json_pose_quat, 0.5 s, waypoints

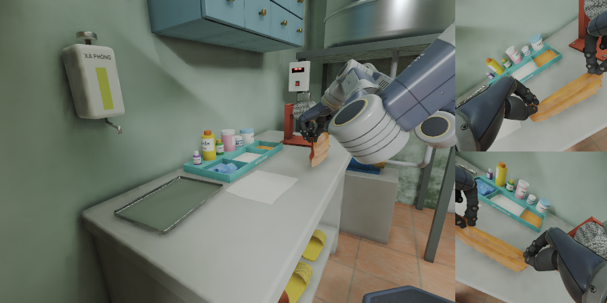R 458 -208 121, 2 18 -98, 100 1 2, 0, tips 15 41 125, 24 47 125, 7 52 126, -10 43 56, -22 42 51. L 462 -43 120, 2 -18 -98, -100 6 -3, 0, tips 14 -39 125, 24 -50 125, 6 -52 125, -10 -43 56, -22 -42 51. Base. Camera 250 731 312, 58 -76 -29, -81 -59 -5
{"right": {"position": [0.458, -0.208, 0.121], "rotation": [0.054, -0.700, -0.708, -0.071], "gripper": 0.000, "thumb": [0.015, 0.041, 0.125], "index": [0.024, 0.047, 0.125], "middle": [0.007, 0.052, 0.126], "ring": [-0.010, 0.043, 0.056], "little": [-0.022, 0.042, 0.051]}, "left": {"position": [0.462, -0.043, 0.120], "rotation": [0.054, 0.681, -0.727, 0.069], "gripper": 0.000, "thumb": [0.014, -0.039, 0.125], "index": [0.024, -0.050, 0.125], "middle": [0.006, -0.052, 0.125], "ring": [-0.010, -0.043, 0.056], "little": [-0.022, -0.042, 0.051]}, "base": [0.000, 0.000, 0.000]}

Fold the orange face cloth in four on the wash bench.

{"right": {"thumb": [0.016, 0.051, 0.122], "index": [0.022, 0.044, 0.123], "middle": [0.006, 0.047, 0.123], "ring": [-0.011, 0.042, 0.056], "little": [-0.021, 0.042, 0.051]}, "left": {"thumb": [0.016, -0.051, 0.121], "index": [0.022, -0.043, 0.123], "middle": [0.006, -0.047, 0.123], "ring": [-0.011, -0.042, 0.057]}}
